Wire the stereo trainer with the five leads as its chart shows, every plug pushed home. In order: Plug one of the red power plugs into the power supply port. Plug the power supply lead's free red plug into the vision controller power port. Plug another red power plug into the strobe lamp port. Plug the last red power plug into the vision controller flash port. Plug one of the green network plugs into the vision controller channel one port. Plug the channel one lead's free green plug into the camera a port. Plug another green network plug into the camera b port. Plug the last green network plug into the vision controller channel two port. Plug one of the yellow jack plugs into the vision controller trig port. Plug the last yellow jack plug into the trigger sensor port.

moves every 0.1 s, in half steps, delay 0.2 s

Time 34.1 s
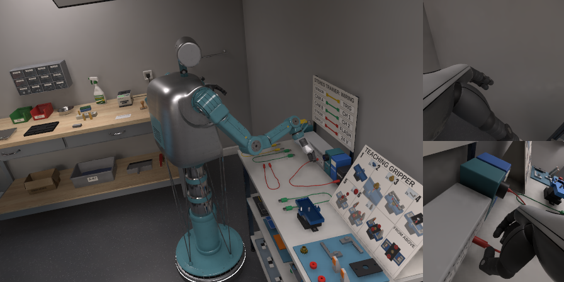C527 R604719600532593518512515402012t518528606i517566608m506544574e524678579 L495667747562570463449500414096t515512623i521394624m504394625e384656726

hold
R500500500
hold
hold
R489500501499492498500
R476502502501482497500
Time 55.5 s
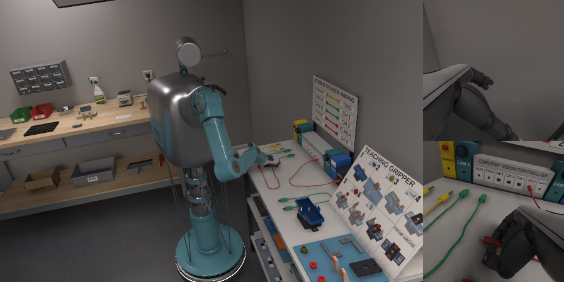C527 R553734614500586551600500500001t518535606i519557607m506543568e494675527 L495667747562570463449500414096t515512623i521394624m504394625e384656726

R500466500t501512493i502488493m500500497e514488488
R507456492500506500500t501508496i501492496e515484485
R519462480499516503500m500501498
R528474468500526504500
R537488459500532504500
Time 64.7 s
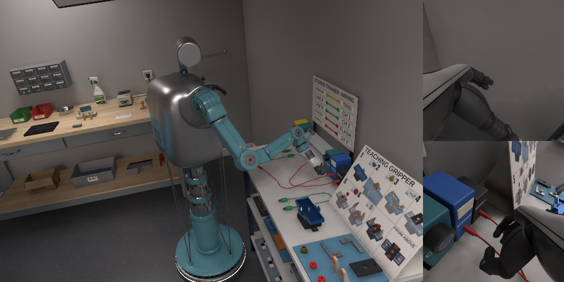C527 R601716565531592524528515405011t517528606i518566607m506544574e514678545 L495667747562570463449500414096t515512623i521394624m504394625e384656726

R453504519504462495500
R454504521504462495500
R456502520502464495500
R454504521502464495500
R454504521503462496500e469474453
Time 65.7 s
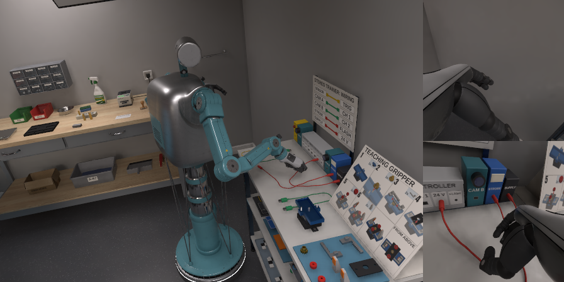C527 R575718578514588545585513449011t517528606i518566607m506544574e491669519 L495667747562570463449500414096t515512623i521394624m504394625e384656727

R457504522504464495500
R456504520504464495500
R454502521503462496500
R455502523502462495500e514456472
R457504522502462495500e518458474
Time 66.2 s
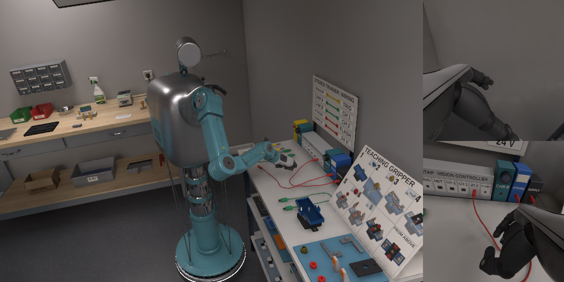C527 R563719584501587549598509481011t517528606i518566607m506544574e489660511 L495667747562570463449500414096t515512623i521394624m504394625e384656727

R457504522503462496500
R457504522503462496500
R455502523504462495500
R455504523504464495500
R457504522503464496500
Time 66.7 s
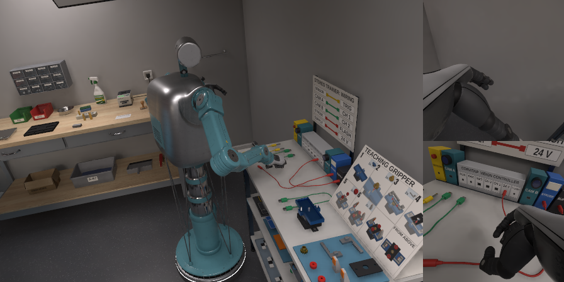C527 R552719589489587549599505512011t517528606i518566607m506544574e493652507 L495667747562570463449500414096t515512623i521394624m504394625e384656727

R461502520503466496500
R468500516503472496500
R475502512501478497500
R485500506500486500500
R495500503
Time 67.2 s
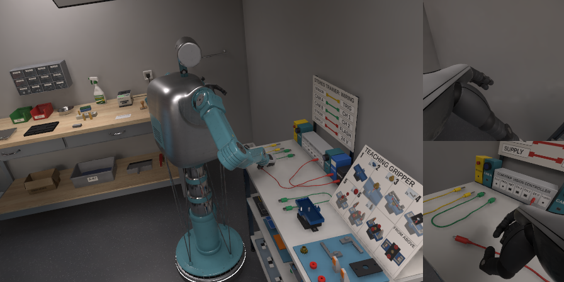C527 R541720595478586546591500542011t517528606i518566607m506544574e501644505 L495667747562570463449500414096t515512623i521394624m504394625e384656727

hold
hold
hold
R499510519
R496518539
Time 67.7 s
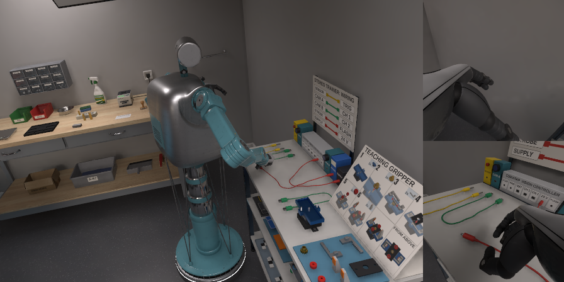C527 R539720596476586545588500548011t517528606i518566607m506544574e503643505 L495667747562570463449500414096t515512623i521394624m504394625e384656727

R495522556501500497500
R494526558
R495528553
R496526541500498500500
R498528524
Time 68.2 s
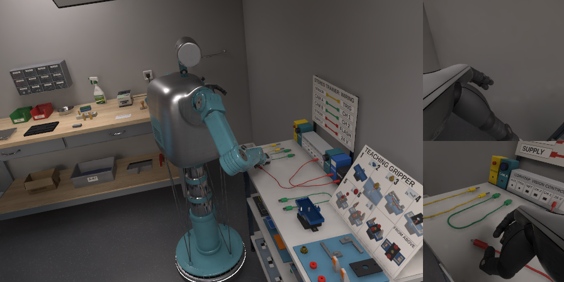C527 R538726607476586545588499548011t517528606i518566607m506544574e501655511 L495667747562570463449500414096t515512623i521394624m504394625e384656727

R499530510
R500528500
R500520500
R500510500
hold
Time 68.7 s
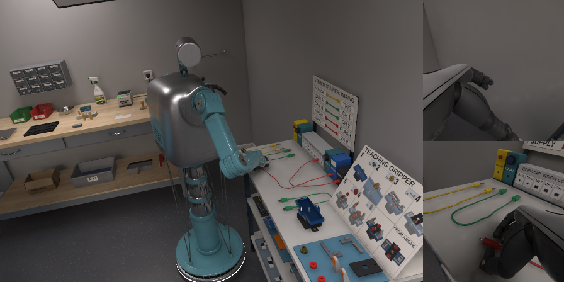C527 R537733611476586544587500549011t517528606i518566607m506544574e500664517 L495667747562570463449500414096t515512623i521394624m504394625e384656727

hold
Rt500505500i500496500
hold
Ri500496500
Ri501495500
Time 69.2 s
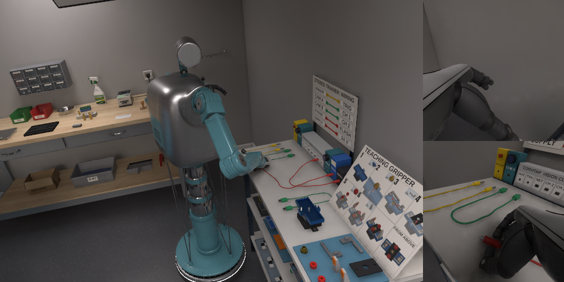C527 R537734612476586544587500548007t518531606i518563607m506544574e500664517 L495667747562570463449500414096t515512623i521394624m504394625e384656727

hold
Rt500501500i501495500
Ri500495500
Rt500501499i500497499
Rt500505497i501495496m500500497
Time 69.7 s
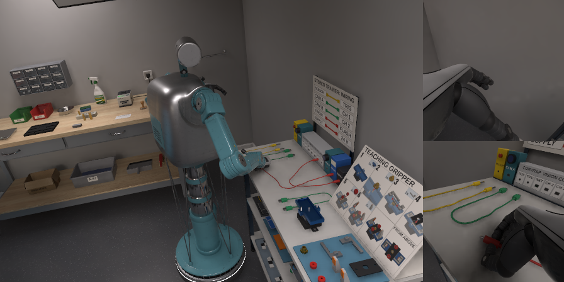C527 R537734612476586544588500548003t518533606i519559608m506544574e500664517 L495667747562570463449500414096t515512623i521394624m504394625e384656727

Rt501509495i502492494
Rt501505497i501496497m500500497
Rt500504499i500497499m500500497
Rm500500497
Rm500500497
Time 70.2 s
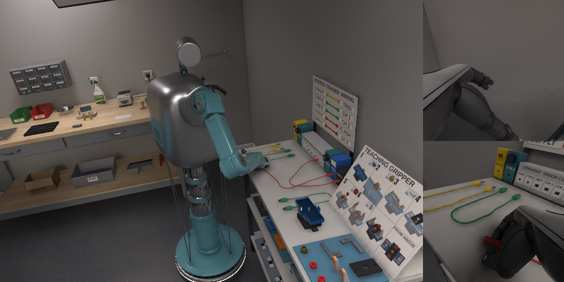C527 R537734612476586544588500548001t518535605i519557607m506544570e500664517 L495667747562570463449500414096t515512623i521394624m504394625e384656727

Ri501496499m500500497
R500496500t501504498i501495498m500500497
R500478500t501508497i501492496m500500497
R503458498500502500500t501508496i501491495m500500497
R513458495499512503500t501509496
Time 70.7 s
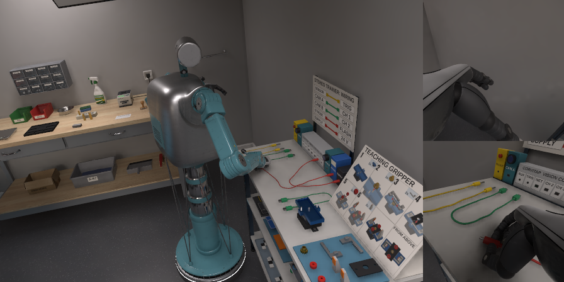C527 R537732612476586545588499548001t518535606i518557607m506544566e500663517 L495667747562570463449500414096t515512623i521394624m504394625e384656727

R525468491501524506500i502491496m500501498
R534482488502532508500e478510501
R537494484502536508500
R540498485500538509500
R541500484500538509500t501511495i501490494
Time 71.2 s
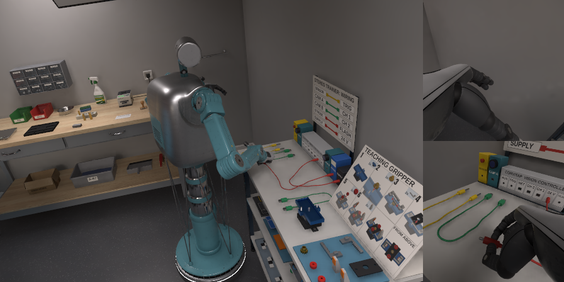C527 R544725609482585550596504528001t518535606i519557608m506545563e496664516 L495667747562570463449500414096t515512623i521394624m504394625e384656727

R541500484502538508500
R540500485502540508500t501509495i501491495
R541498486500540509500t502509495
R541498486500538509500t502511494i502489494
R542498486500538509500i502490494
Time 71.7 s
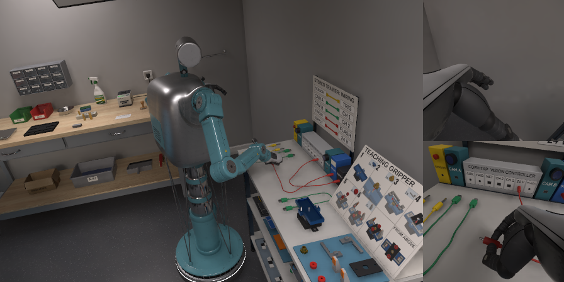C527 R554724605492583556599511497001t517535606i518557608m506545563e490670521 L495667747562570463449500414096t515512623i521394624m504394625e384656727

R541498484502540508500t502509495i502491495
R540498485502540508500e499526539
R541498486500538509500
R541498486500538509500
R541498486500538509500
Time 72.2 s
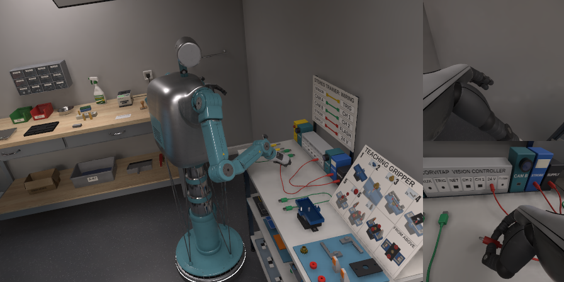C527 R567724601507582557589521460001t518535606i519557608m506545563e488680533 L495667747562570463449500414096t515512623i521394624m504394625e384656727

R541498486500538509500
R541498486502538508500
R541498486502538508500
R542498488501538511500
R542498488501540511500t501510495i501490494
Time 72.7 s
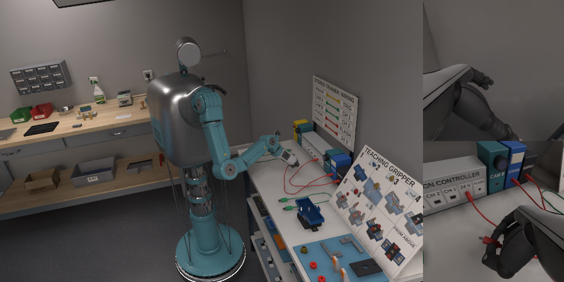C527 R578723597520582554568529433001t518535606i519557608m506545563e491685546 L495667747562570463449500414096t515512623i521394624m504394625e384656726

R541498486500540509500e535506547
R539498487500538509500e539502545
R541496486500538509500t501509496i502491495e542500546
R542498488500538509500
R542498488500536509500
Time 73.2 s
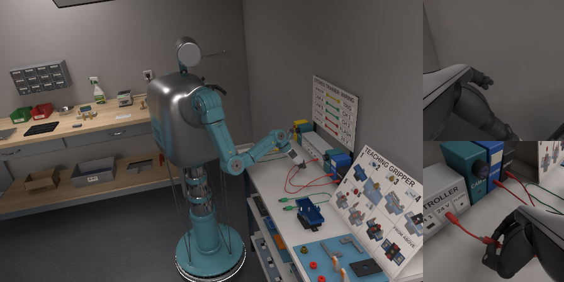C527 R588723594529583548541534415001t518535606i518556608m506545563e499687556 L495667747562570463449500414096t515512623i521394624m504394625e384656726

R541500491501532506500
R540504494501526506500t502510495i502490494
R541510500499516503500i502491495
R537512505
R521508504500500500500t501512494i501489493
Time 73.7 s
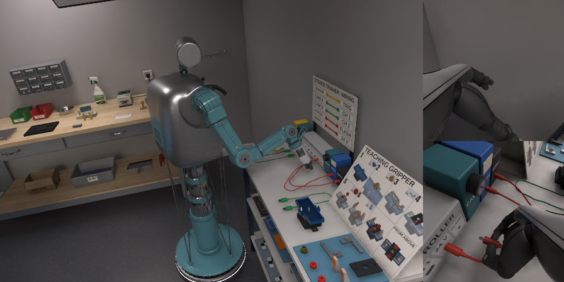C527 R599723591536585539513537408001t518535606i519557608m506545563e510685567 L495667747562570463449500414096t515512623i521394624m504394625e384656727

R507502501t501511495
Rt502509496i501491495
R500500500
Rt502509495
hold
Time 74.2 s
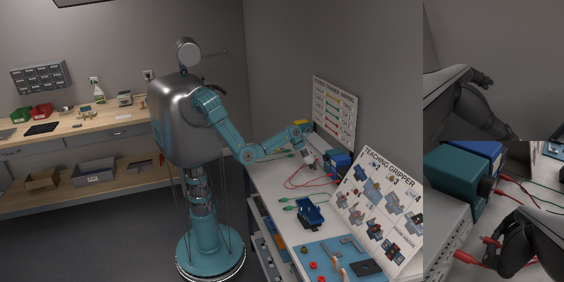C527 R603725591536585539512537408001t518535606i519557608m506545563e515683570 L495667747562570463449500414096t515512623i521394624m504394625e384656727

R503500501
R513500502501502497500
R520500503500502496500
R523502503500502496500
R521502504
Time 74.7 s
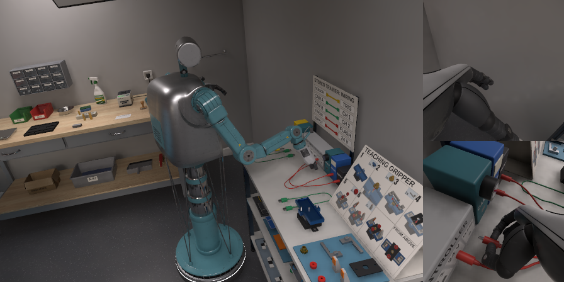C527 R605725592538584539512537408001t518535606i520557608m506545563e516683571 L495667747562570463449500414096t515512623i521394624m504394625e384656727

R515500503499502498500
R513498502
R510500501
R510498501t501510495
Rt502512494i501488493
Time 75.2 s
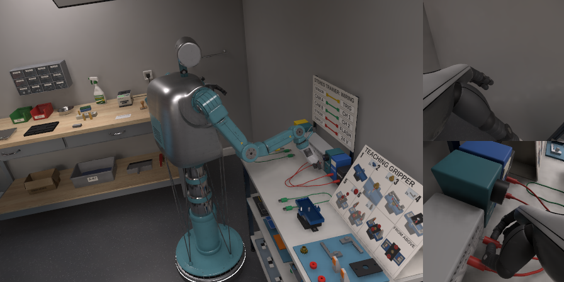C527 R609725592539584538511536408001t518535606i520557608m506545563e519681572 L495667747562570463449500414096t515512623i521394624m504394625e384656727

R507498501t503514493i502486491
Rt503516491i502485489
Rt503518490i502483488
Rt504520488i504482487
hold
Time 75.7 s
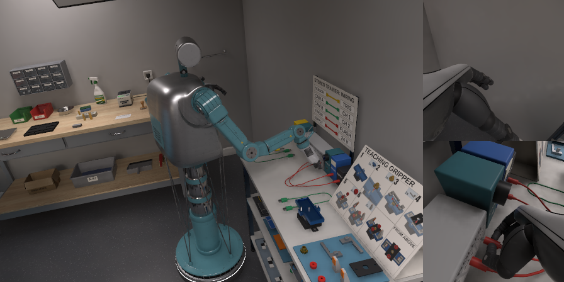C527 R610725592540584538511536408001t517535606i519557608m506545563e519681573 L494667747562570463449500414096t515512623i521394624m504394625e384656727

R507500501t504523485i505479484
R511498503t504524484i505478483
R516498505t505525483i506477482
R522498506i506477482
R524496505
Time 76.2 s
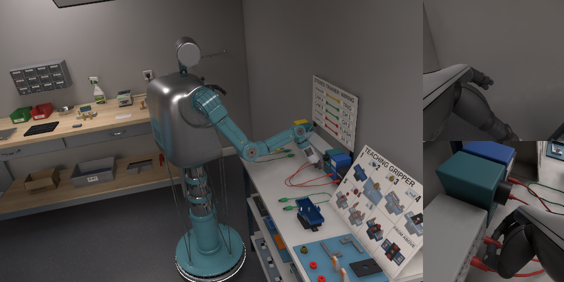C527 R610725593539584538511536407000t517535606i518557608m506545563e520680573 L494667747562570463449500414096t515512623i521394624m504394625e384656727

R524494505
R524492505t505524484
hold
hold
hold
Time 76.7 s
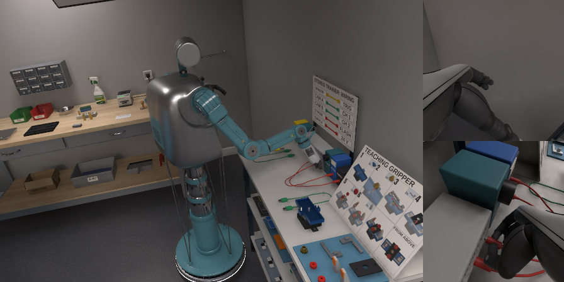C527 R611726593539584537510536407000t515537605i518557608m506545563e522679574 L494667747562570463449500414096t515512623i521394624m504394625e384656727

R521490504
R523488503
hold
R519490505
R516492505
R516496505
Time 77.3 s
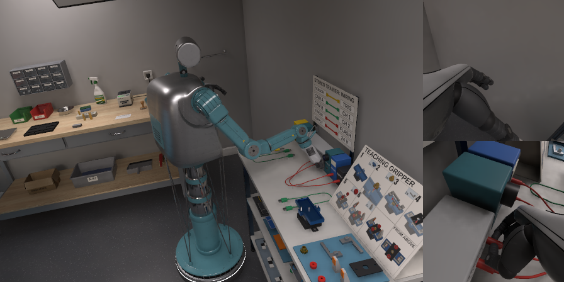C527 R612725593539584537510536407000t515537605i518557608m506545563e522679575 L494667747562570463449500414096t515512623i521394624m504394625e384656727

R516498505
R516500505
R516502505
hold
R515498506
R515496506
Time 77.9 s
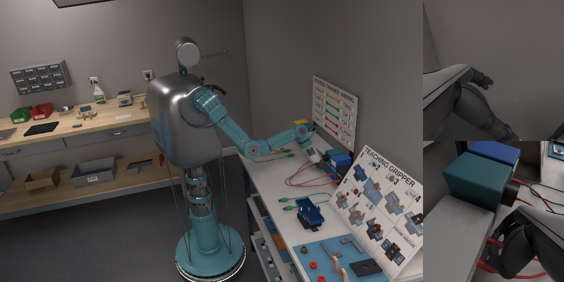C527 R612725593539584537510536407000t515537605i518557608m506545563e522679575 L494667747562569463449500414096t515512623i521394624m504394625e384656727

hold
hold
R510496501
R503496501
R497498499
R494498497
